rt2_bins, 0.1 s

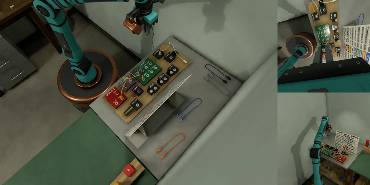R 523 366 380, -1 5 -100, 98 20 0, 11. Camera 1059 23 1019, -39 18 -90, 55 84 -7

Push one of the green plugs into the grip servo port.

0 128 128 128 128 128 128 254
